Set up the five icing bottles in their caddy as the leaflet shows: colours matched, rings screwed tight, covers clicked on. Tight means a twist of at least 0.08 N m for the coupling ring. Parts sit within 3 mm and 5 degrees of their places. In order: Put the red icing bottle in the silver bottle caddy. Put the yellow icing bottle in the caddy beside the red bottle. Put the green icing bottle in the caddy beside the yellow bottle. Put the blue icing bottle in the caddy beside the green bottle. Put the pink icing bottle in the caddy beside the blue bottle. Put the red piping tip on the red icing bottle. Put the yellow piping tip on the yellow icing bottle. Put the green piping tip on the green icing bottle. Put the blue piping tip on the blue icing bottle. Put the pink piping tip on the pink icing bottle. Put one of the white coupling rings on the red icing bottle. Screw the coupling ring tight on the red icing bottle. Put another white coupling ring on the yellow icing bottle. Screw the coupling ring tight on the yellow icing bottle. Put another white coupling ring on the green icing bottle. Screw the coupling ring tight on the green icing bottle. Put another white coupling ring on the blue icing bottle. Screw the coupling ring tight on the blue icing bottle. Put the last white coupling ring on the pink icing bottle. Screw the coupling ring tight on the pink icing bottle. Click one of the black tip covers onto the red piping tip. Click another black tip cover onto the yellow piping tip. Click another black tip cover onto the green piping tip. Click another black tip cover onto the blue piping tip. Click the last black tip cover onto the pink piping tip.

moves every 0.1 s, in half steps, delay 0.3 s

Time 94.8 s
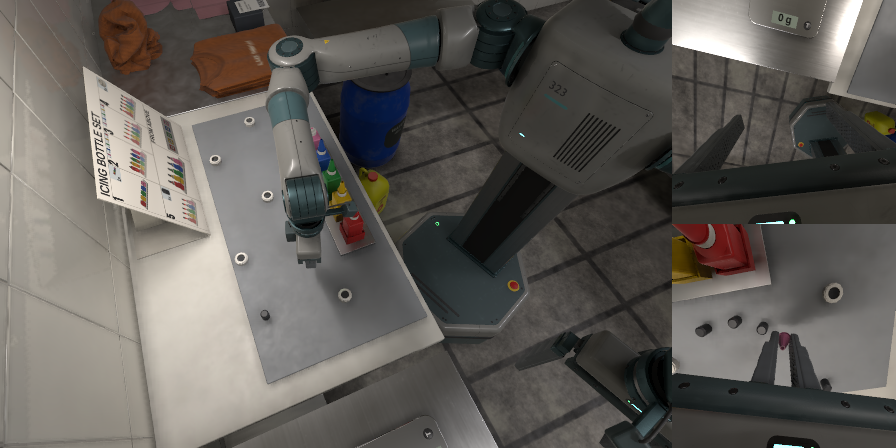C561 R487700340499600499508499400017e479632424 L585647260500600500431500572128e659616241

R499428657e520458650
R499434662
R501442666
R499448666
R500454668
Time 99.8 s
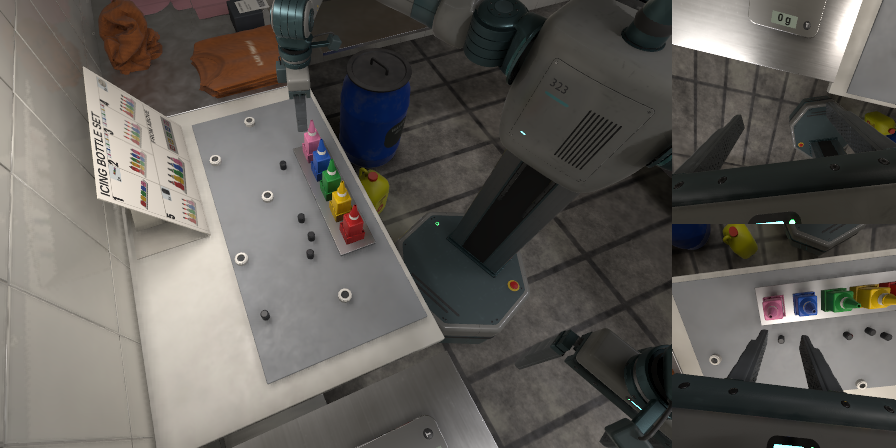C561 R478673420500600499515499401050e501617501 L585647261500600500431500572128e659616241

R430616412499478503500e453526401 Le501498502
R440610429500484504500
R459596451
R478572473499494503500
hold
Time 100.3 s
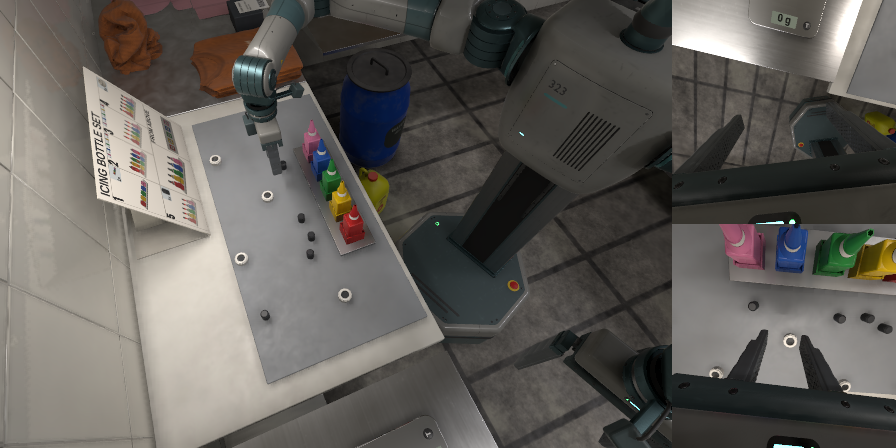C561 R460691399502600500534500406050e487622479 L585647261500600500431500572128e659616241

R498516496
R502504499499500503500
R503500501
hold
R501500502
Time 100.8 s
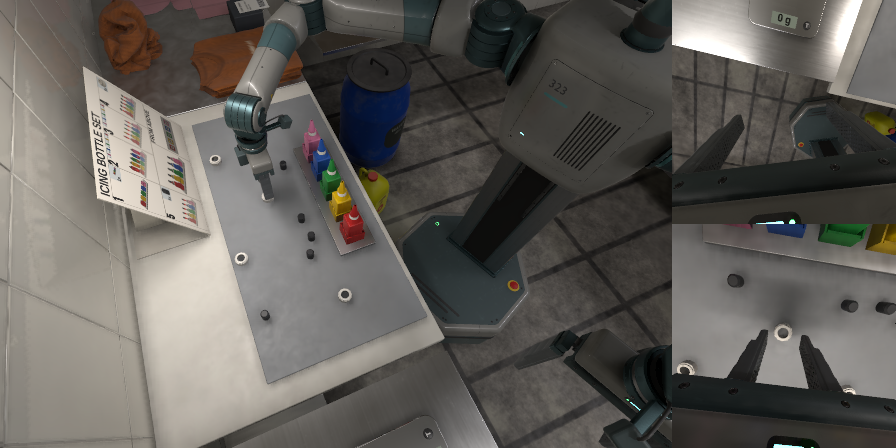C561 R455705392501600500539500408050e484627471 L585647261500600500431500572128e660615241

R501516502
R499532503
R501544502
R501544502
R503540501
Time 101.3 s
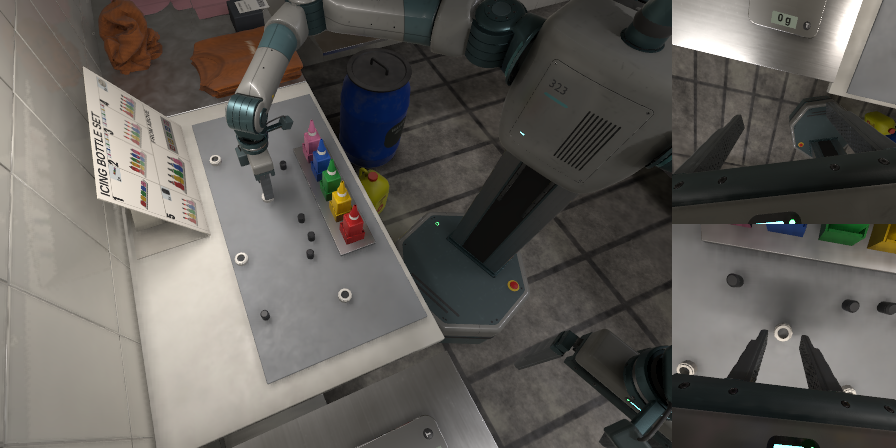C561 R455706392500600500538500408050e485627471 L585647261500600500431500572128e660615241

R503530501
R503518501
hold
hold
hold
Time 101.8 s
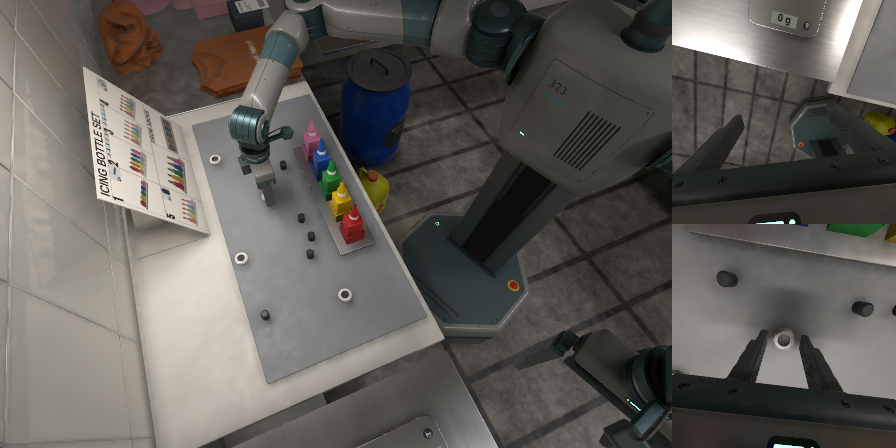C561 R455714392500600500538500408050e485630471 L585647261500600500431500572128e660615241

R502498499500500500477
hold
hold
hold
R503494501
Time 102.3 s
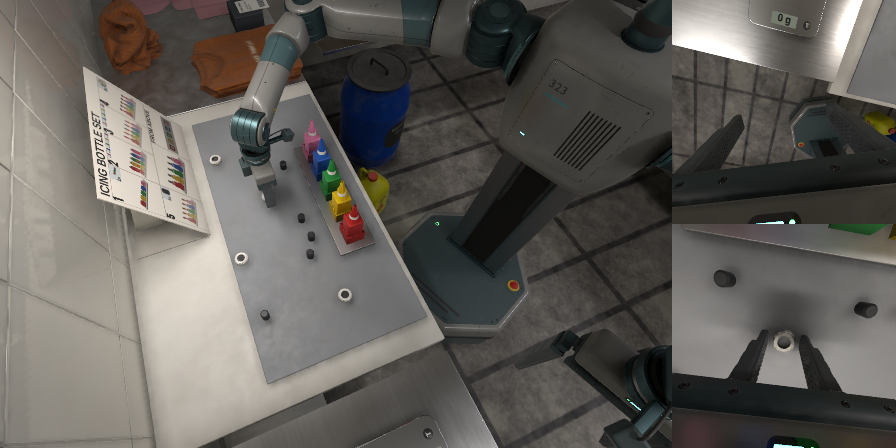C561 R455716392500600500538500408033e485631470 L585647261500600500431500572128e660615241

R506476499500498500500
R514454496500496500500
R533424485500486500500
R556406474500476500500
R581394462500462500500
R598394454500450500500e489468476
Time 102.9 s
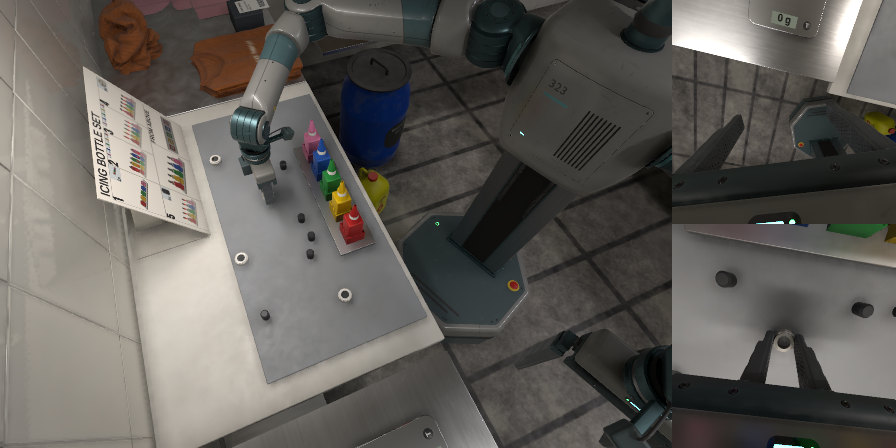C561 R455713392500600500539500408032e485630471 L585647261500600500431500572128e660615241

R609398446500438500500e485464463
R617406443502428499500e481468451
R620412441502422499500
R624418439501418497500
R627424436501416497500
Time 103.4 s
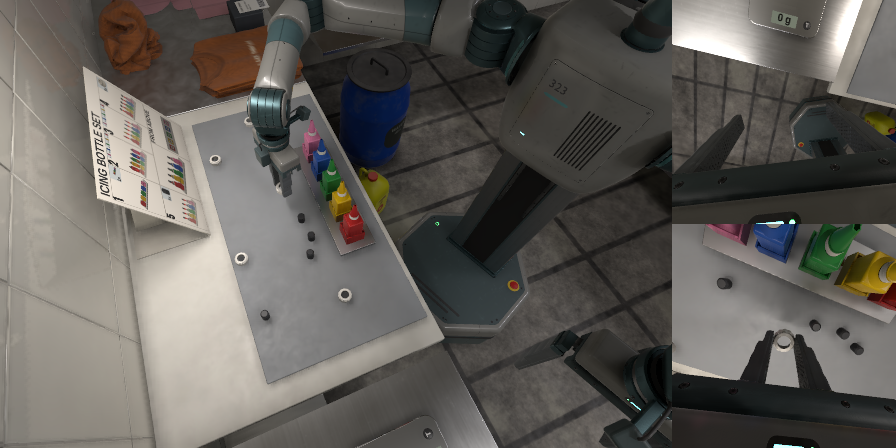C561 R470693384499600499562500422032e483624469 L585647261500600500431500572128e659616241

R631432436501416497500
R629444435502422499500
R622462440502432499500e485480394 Le496502500
R597488452500450500500
R569510468499468498500
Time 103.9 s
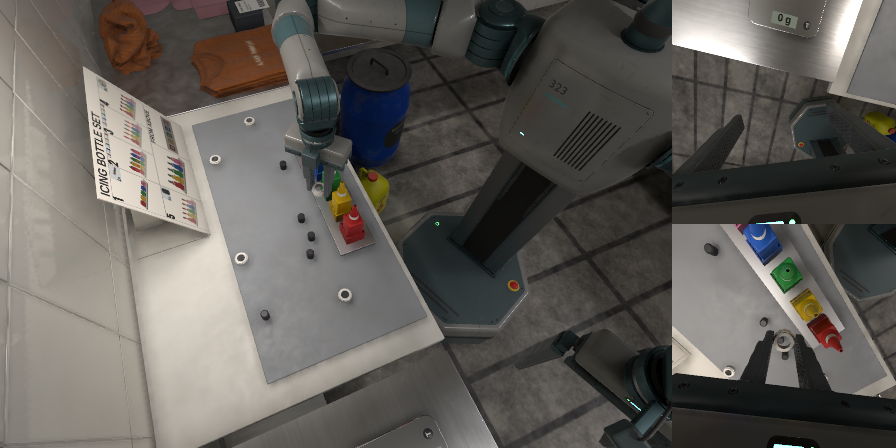C561 R495677372499600500594500467032e480619455 L585647261500600500431500572128e659615241

R537516485
hold
hold
hold
hold
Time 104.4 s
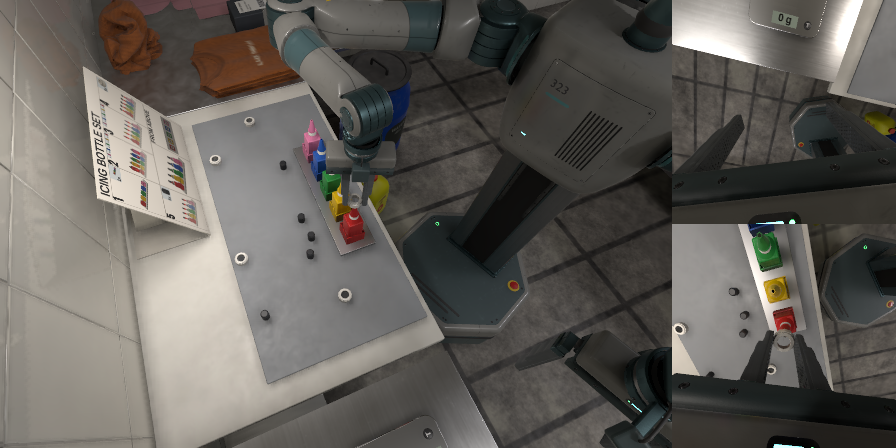C561 R513674363500600500600500501032e478617439 L585648260500600500431500572128e659616241

hold
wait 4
R500514504
R498530505
R499546507
R500550504
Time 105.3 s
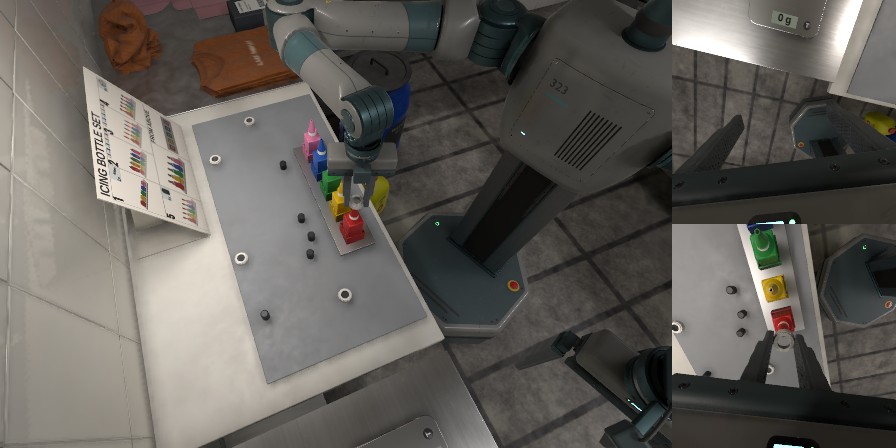C561 R513675363500600500600500501032e478617439 L585647260500600500431500572128e659616241

R501546502
R501536502
R501528502
R503522501
R503514501
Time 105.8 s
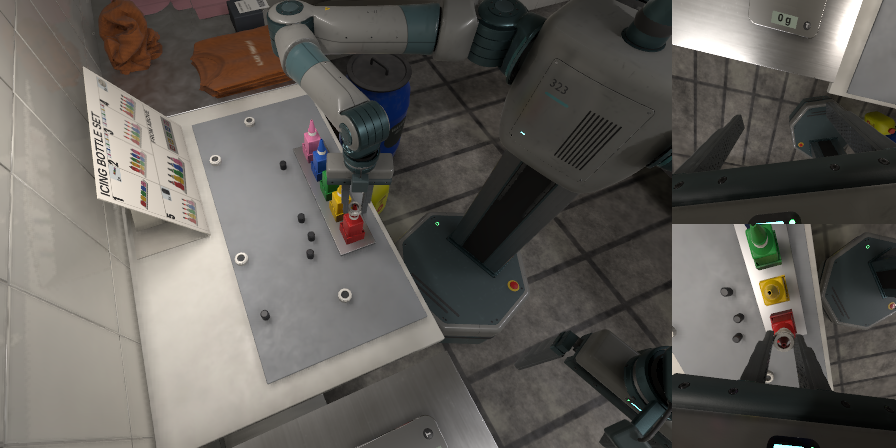C561 R513684363500600500600500501032e478622440 L585647261500600500431500572128e659616241

hold
hold
R501502502500526500500
R501502502500558500500
R501504502500596500500e500500496
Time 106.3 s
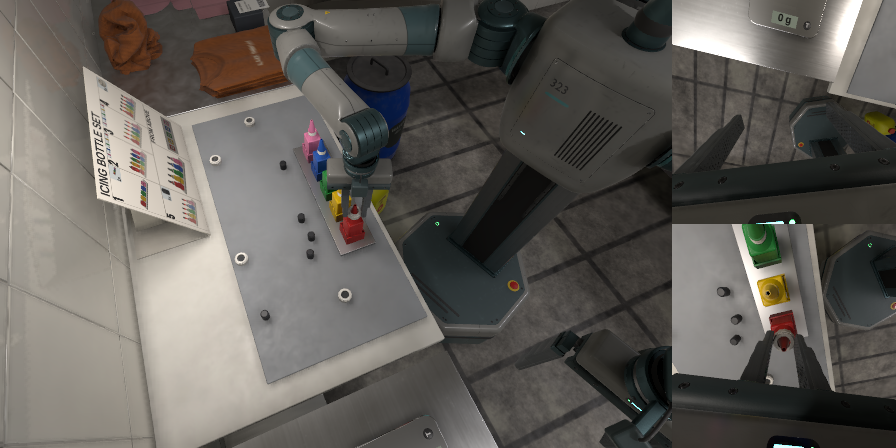C561 R513687363500600500600500501032e478625441 L585647261500600500431500572128e659616241

R500504500500624500500
R500504500500642500500
R500504500500650500500
R498504501500652500500e500508500
R498504501500652500500
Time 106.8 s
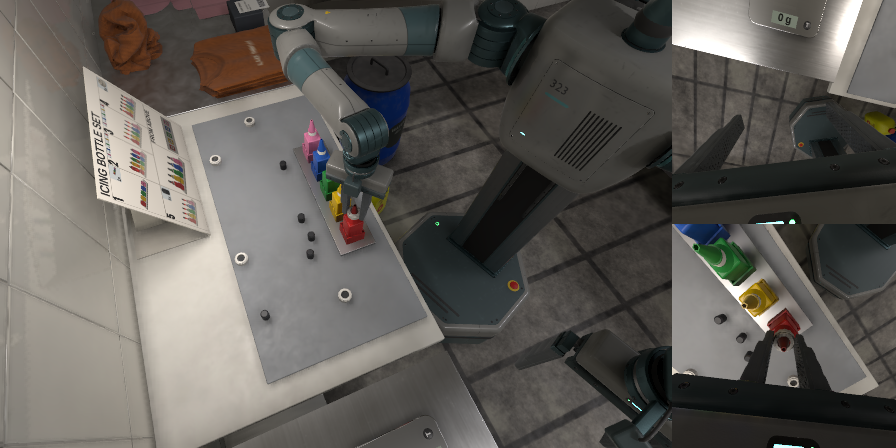C561 R513687363500600500587500451032e478624440 L585647261500600500431500572128e659616241

R498504501500652500500
R499504503500652500500e500504500
R499504503498652501500
R499504503498652501500
R499504503498652501500
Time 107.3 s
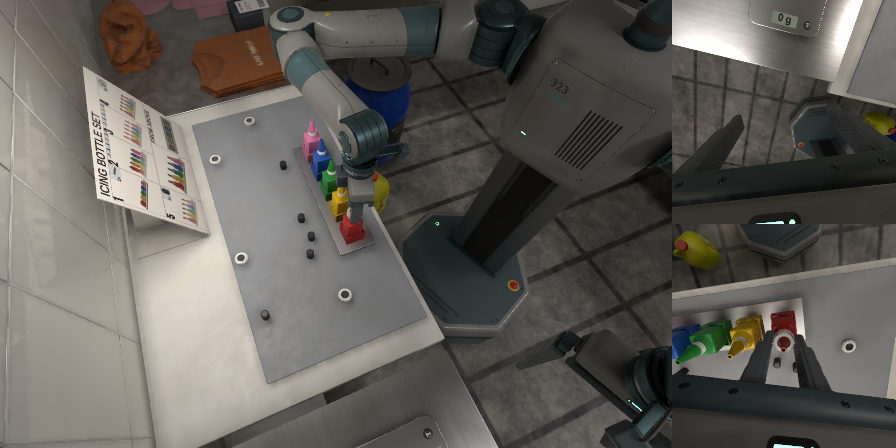C561 R513687363500600500500500400032e478626440 L585647260500600500431500572128e659616241

R499504503500652500500e499506503
R499504503500654500500
R500504504500654500500
R500504504500654500500
R500504504500652500500e501508502
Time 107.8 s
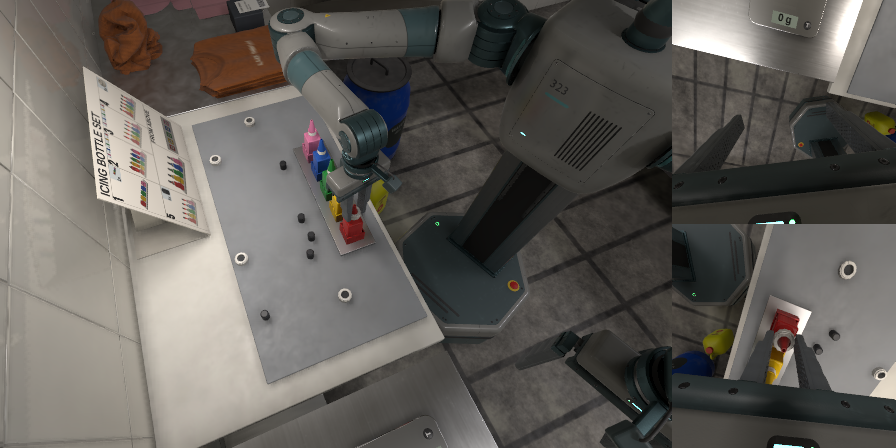C561 R513688363500600500413500451032e478626440 L585647260500600500431500572128e659616241

R500504504500652500500
R500504504500652500500
R500504504500652500500e500504500
R500504504500652500500
R503504505500652500500
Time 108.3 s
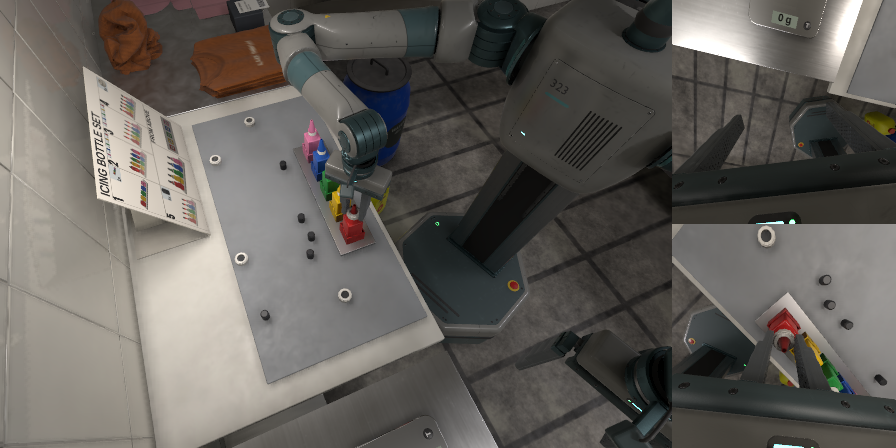C561 R513688363500600500415501553032e478627441 L585647260500600500431500572128e659616241

R503504505502652499500
R502504504502648499500
R502504504502618499500e500506496
R502504504502580499500
R502502504500542500500
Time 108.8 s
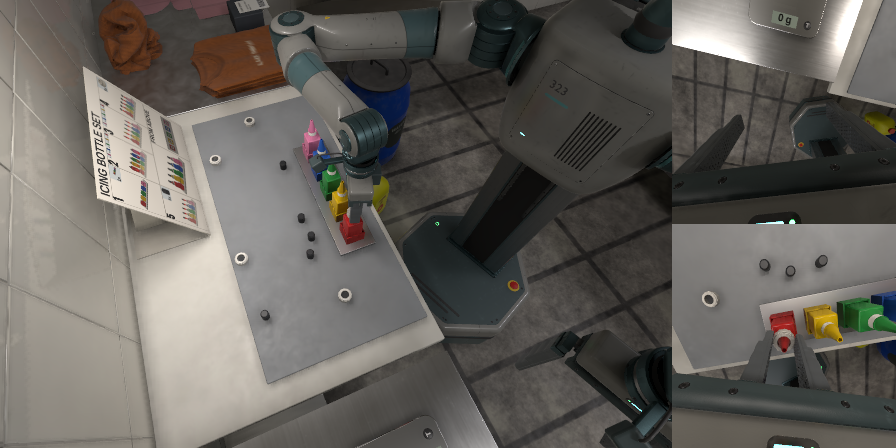C561 R513688363500600499505501600032e478628441 L585647260500600500431500572128e659616241

hold
hold
hold
hold
R501498502
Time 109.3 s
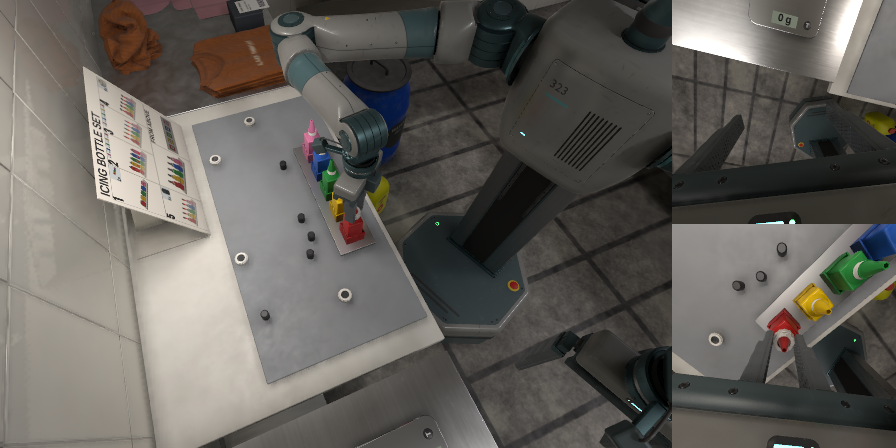C561 R513688363500600499549501587032e478629441 L585647260500600500431500572128e659616241

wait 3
R502500504500472500514
R502502504500442500511
R504502503501404502500
R503500501501376502500
R503498501501360502500e499494494
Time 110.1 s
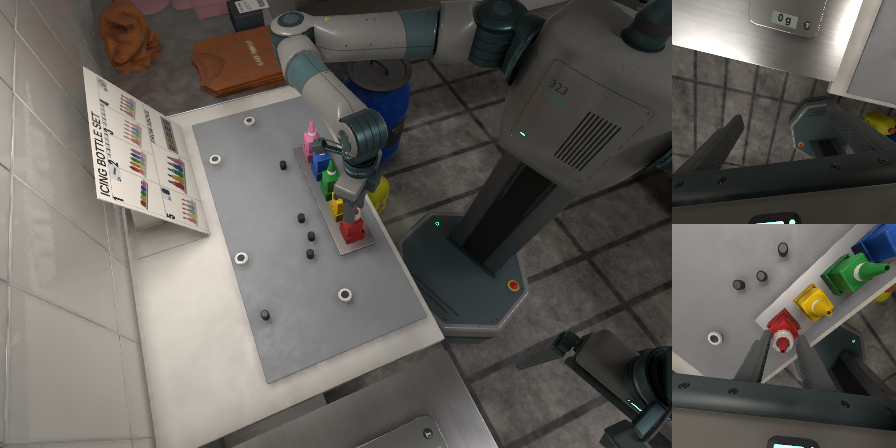C561 R513688363500600499543501590045e478629441 L585647260500600500431500572128e659616241

R503498501500352500500
R501498502500350500500
R501498502500350500500
R500498500500350500500e499496498
R502498499500348500500
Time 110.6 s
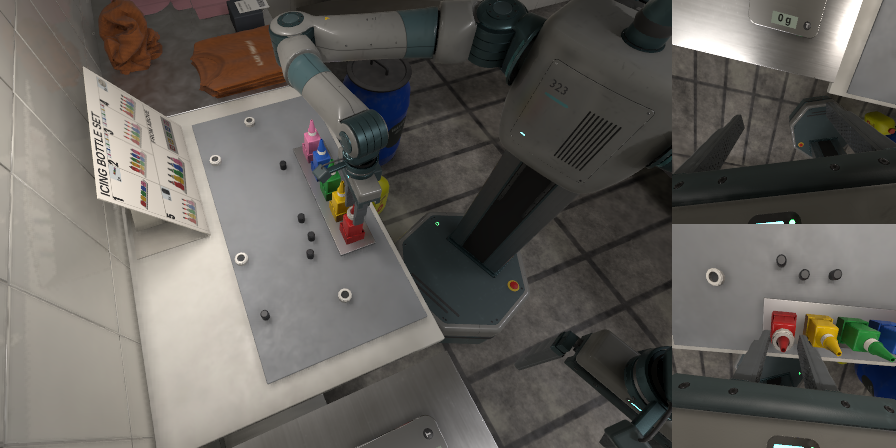C561 R513688363500600500457500590043e478628441 L585647260500600500431500572128e659616241

R502498499500348500500
R503498501500348500500e498490496
R501498502498350501500
R501496502498350501500
R501498502500350500500
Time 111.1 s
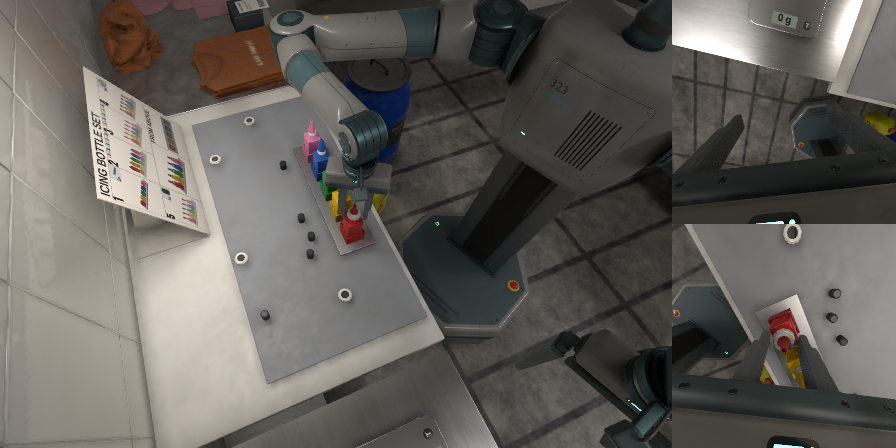C561 R513688363500600500400500506043e478628440 L585647260500600500431500572128e659616241

R503496501500348500500
R503498501500348500500e500496496
R503498501500348500500
R501498502500350500500
R501498502500350500500
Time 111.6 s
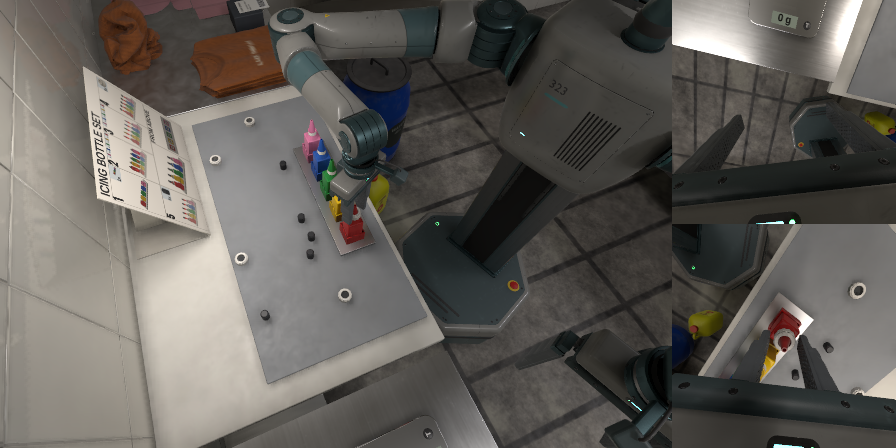C561 R513688363500600500446500416043e478626441 L585647261500600500431500572128e659616241

R501498502500350500500e498494501
R501498502498348501500
R501496502498348501500
R503498501499348503500
R503498501501354502500
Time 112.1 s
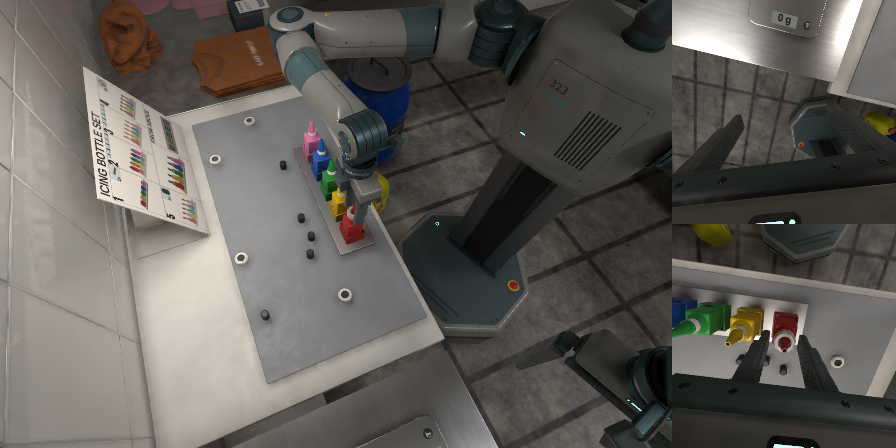C561 R513688363501600500547500412043e478626441 L585647261500600500431500572128e659616241

R503498501501384502500e498496496
R501498502500424500500
R501498502500460500500
hold
hold
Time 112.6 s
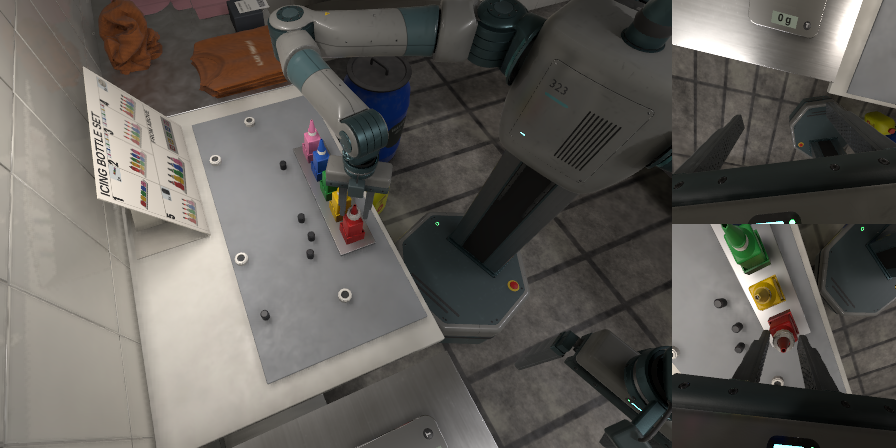C561 R513688363500600500600500490043e478625441 L585647260500600500431500572128e659616241

hold
hold
R501498502500510500484
R501498502500524500500
R501498502500552500500
R503500501500578500500
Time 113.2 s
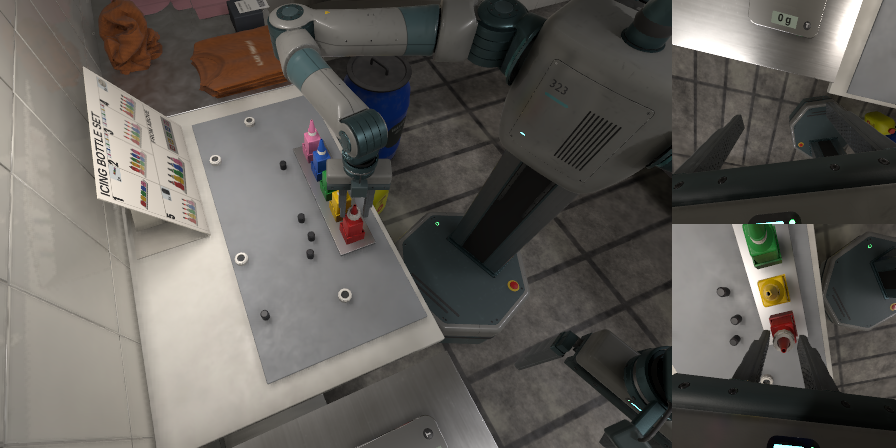C561 R513688363500600500600500502043e478624441 L585647260500600500431500572128e659616241

R503500501500608500500
R501500502500630500500e501502493
R501500502500644500500
R501500502500650500500
R501500502500652500500
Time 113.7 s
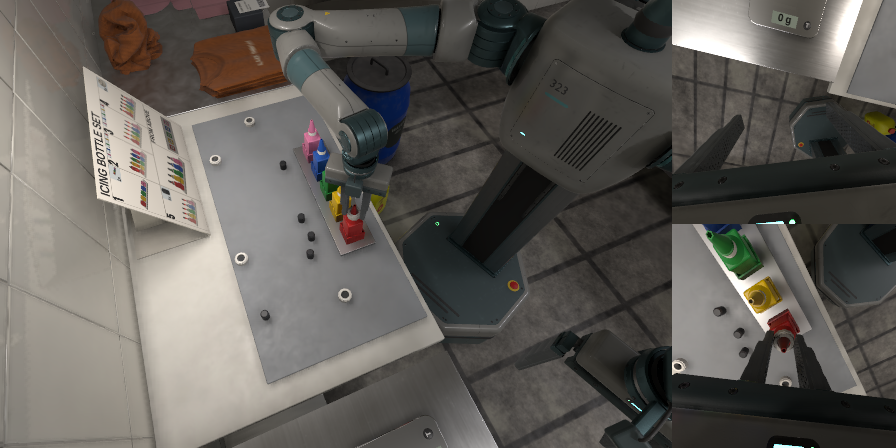C561 R513688363500600500593500464032e478625441 L585647260500600500431500572128e659616241

R501500502500652500500e501504497
R501500502500650500500
R499500503500650500500
R501500502500650500500e500502496
R501500502500652500500
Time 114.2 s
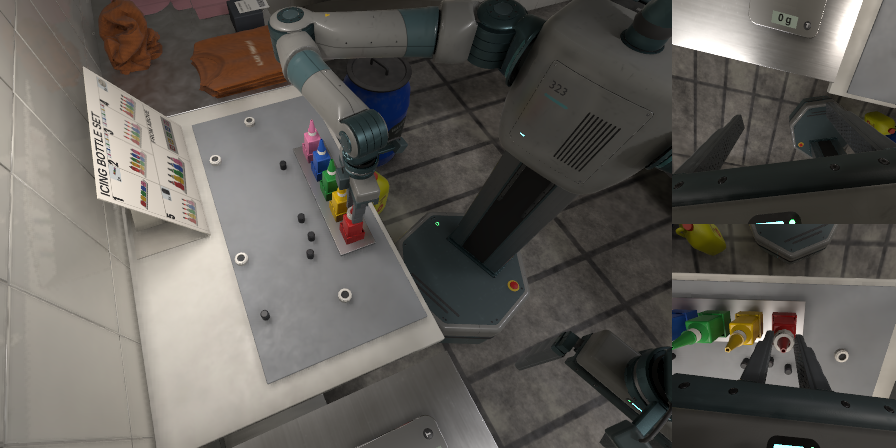C561 R513688363500600500517500401032e478626441 L585647260500600500431500572128e659616241

R502500504500652500500
R502500504500652500500
R502500504500650500500e500502496
R502500504500650500500
R501500502500650500500
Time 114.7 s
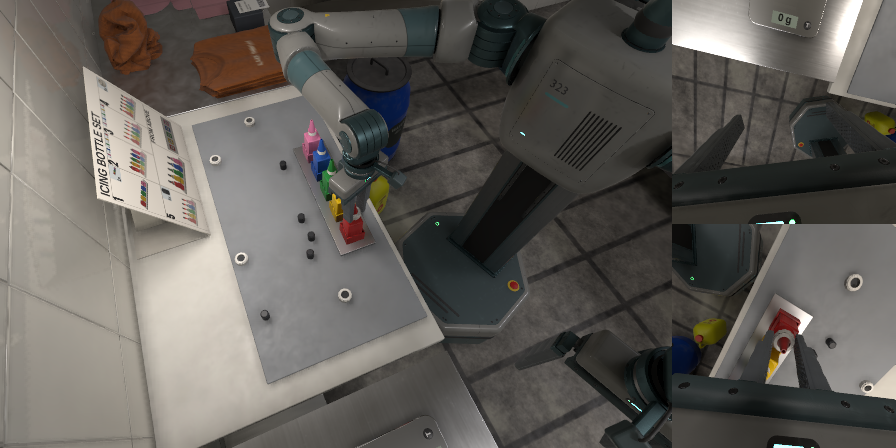C561 R513688363500600499422500437032e478626441 L585647260500600500431500572128e659616241

R501500502500652500500
R501500502500652500500
R501500502500652500500e501508497
R501500502500650500500
R501500502500650500500
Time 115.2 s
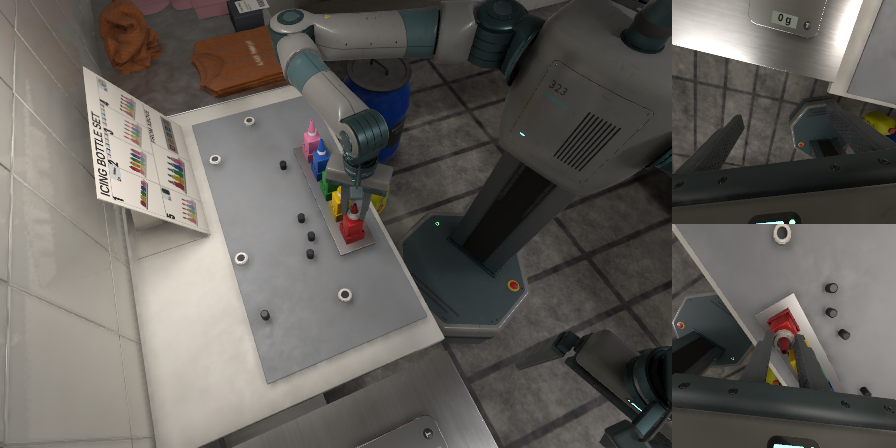C561 R513688363500600500407500537032e478627441 L585647260500600500431500572128e659616241

R501500502500650500500e500502496
R501500502500646500500
R501500502500636500500
R501500502500596500500
R503500501500554500500
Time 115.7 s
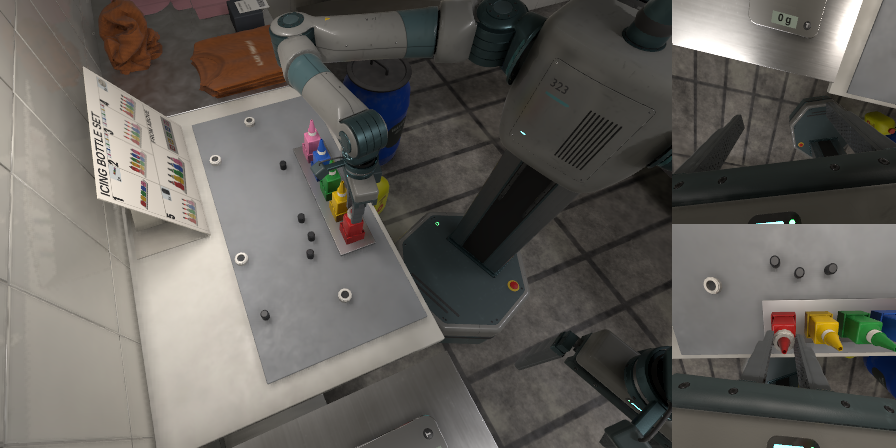C561 R513688363500600500488500599032e478629441 L585647260500600500431500572128e659616241

hold
hold
hold
hold
R501498502500472500514
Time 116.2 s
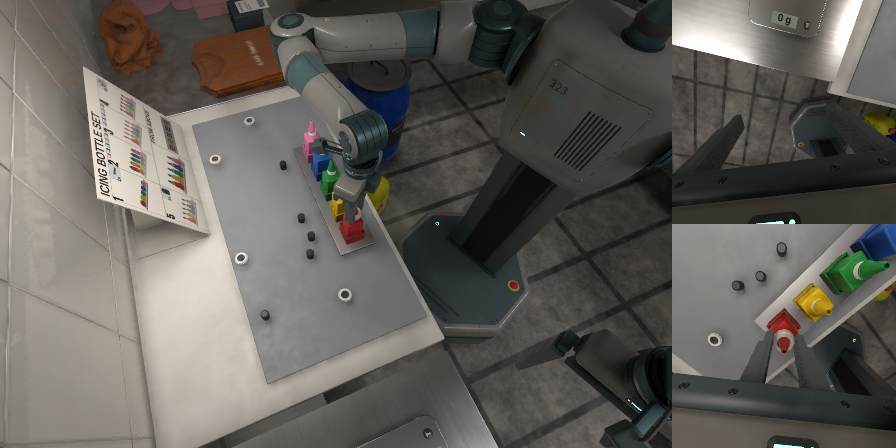C561 R513688363500600500549500587032e478629440 L585647261500600500431500572128e659616241

R501498502500442500511
R501498502500402500500e499492498
R503498501500376500500
R503498501500358500500
R503498501500352500500
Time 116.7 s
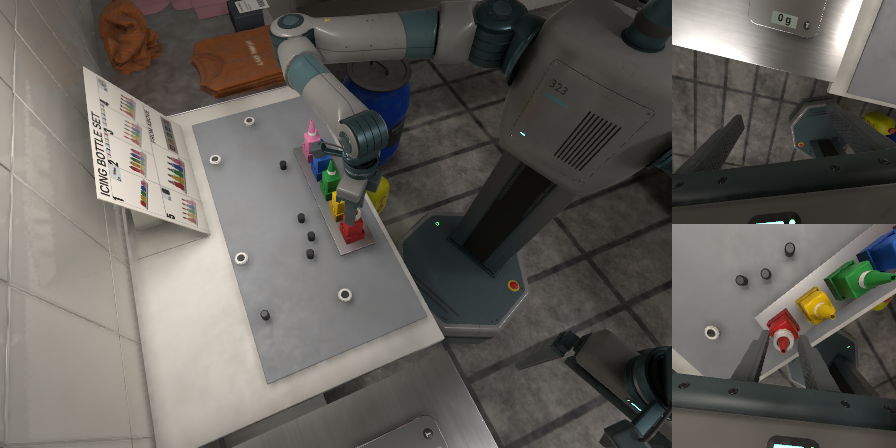C561 R513688363500600500533500595043e478629440 L585647260500600500431500572128e659616241

R501498502500350500500
R501498502500350500500e499492498
R501498502500350500500
R501498502498348501500
R501500502498348501500
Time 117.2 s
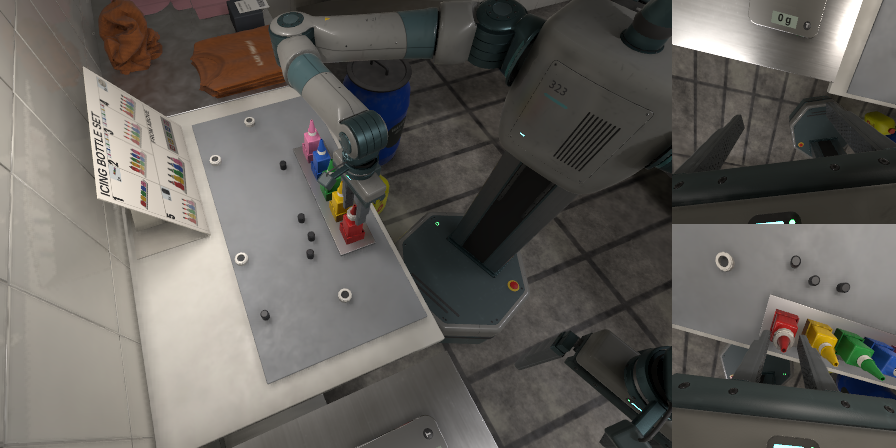C561 R513688363500600500439500579043e478628440 L585647260500600500431500572128e659616241

R501500502500348500500
R503498501500350500500e499494498
R503498501500350500500
R503498501500350500500
R501498502500350500500
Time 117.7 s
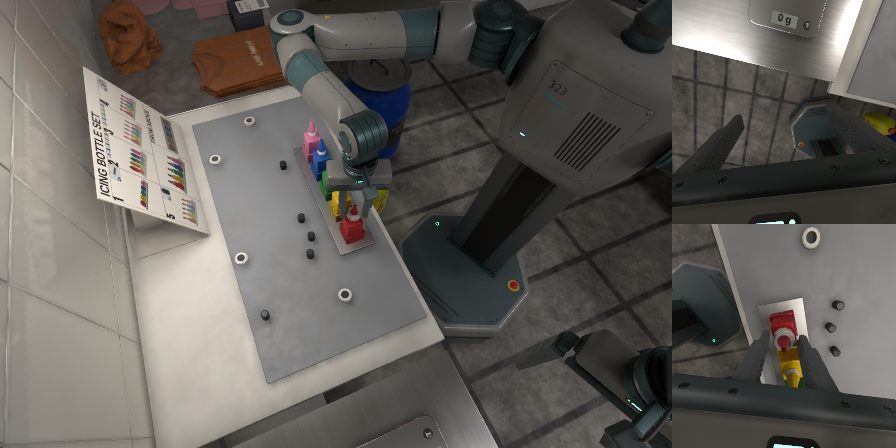C561 R513688363500600500401500485043e478627441 L585647261500600500431500572128e659616241

R501498502500348500500e499494498
R501498502500348500500
R501498502500348500500
R503498501498350501500
R503498501498350501500e500498500
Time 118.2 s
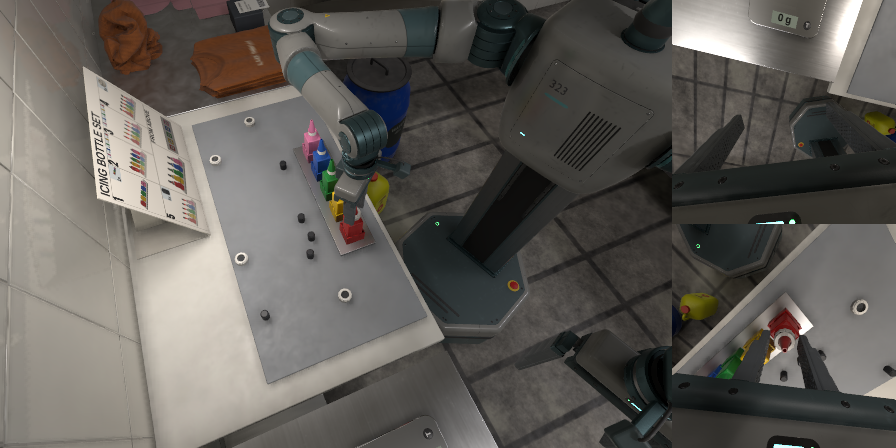C561 R513688363500600500465500406043e478626441 L585647261500600500431500572128e659616241

R503498501498350501500
R501498502501348502500
R501500502501348502500e500494491
R501500502501354502500
R501498502500384500500
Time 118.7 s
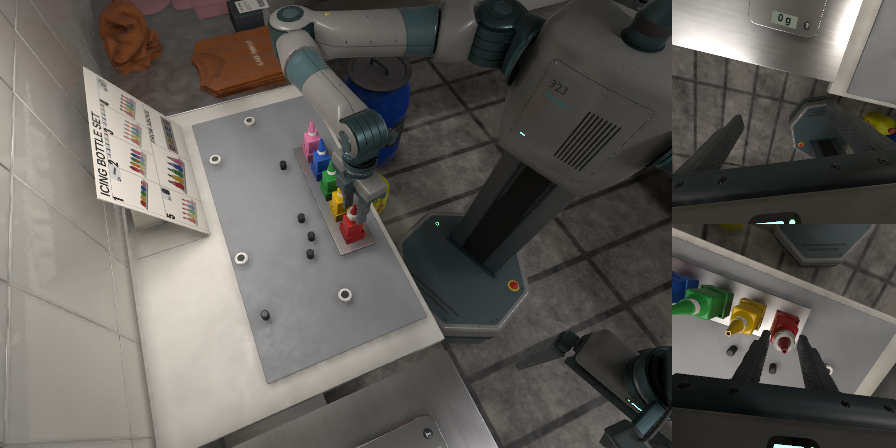C561 R513688363500600499565499424043e478626441 L585647261500600500431500572128e659616241

R501498502500424500500
R501498502500460500500
hold
hold
hold
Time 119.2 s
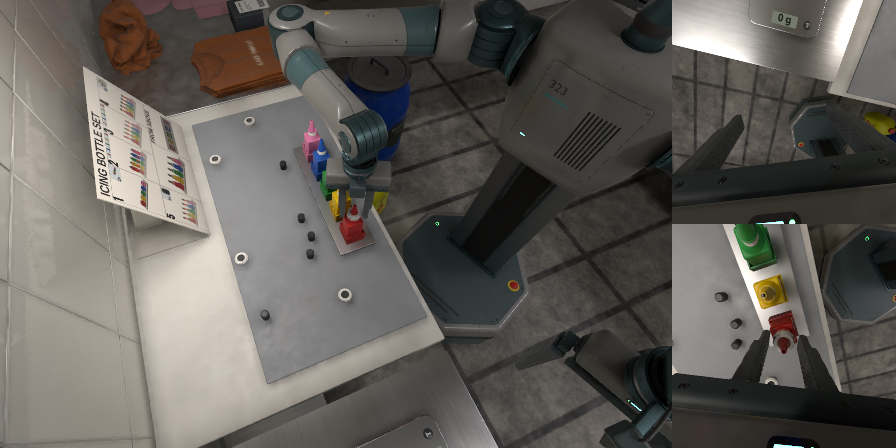C561 R513688363500600500600500497043e478625441 L585647260500600500431500572128e659616241

hold
R503498501500510500484
R503498501500524500500
R503498501500552500500
R501498502500578500500
R501498502500608500500e500502500
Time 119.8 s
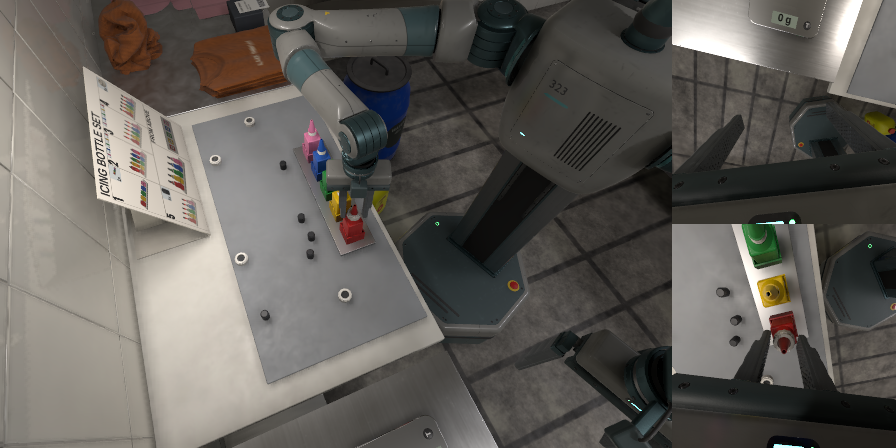C561 R513688363500600500600500501032e478625441 L585647260500600500431500572128e659616241

R501498502500630500500
R501498502500644500500
R501498502500650500500e501502493
R501498502500650500500
R501498502500650500500
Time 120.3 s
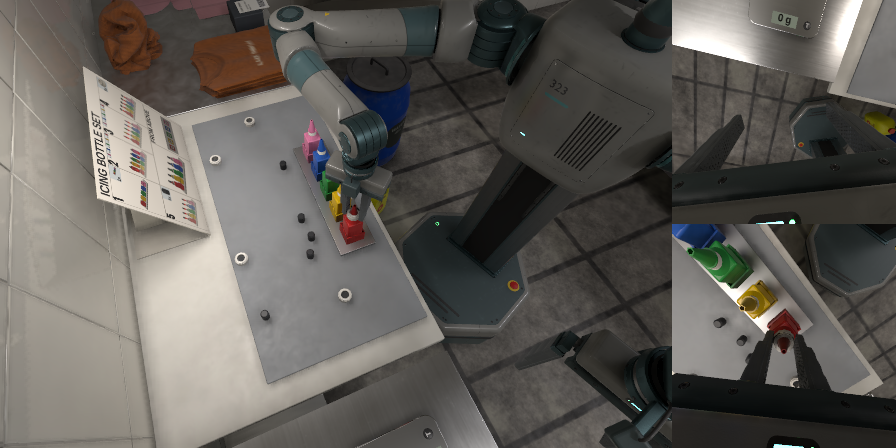C561 R513688363500600500585500447032e478625441 L585647260500600500431500572128e659616241

R501498502500650500500
R501498502500652500500e501502493
R501500502500652500500
R501500502500652500500
R501500502500650500500
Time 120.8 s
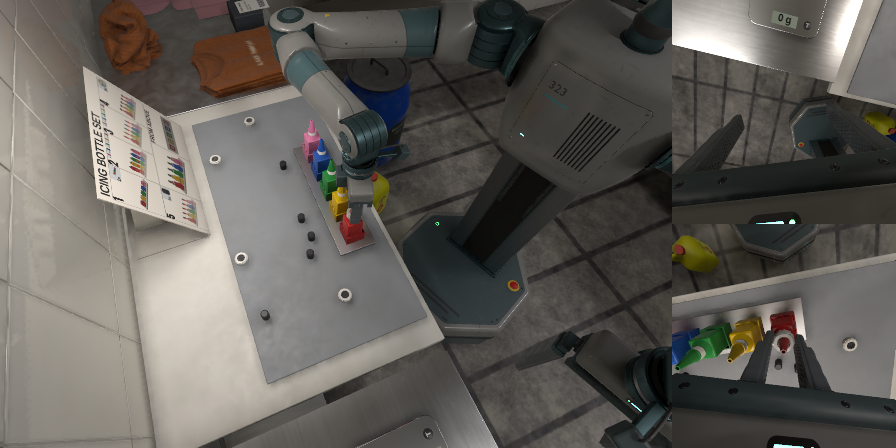C561 R513688363500600499496499400032e478626441 L585647260500600500431500572128e659616241

R501498502500650500500e500502496
R501500502500650500500
R501498502500652500500
R501500502500652500500
R501500502500652500500
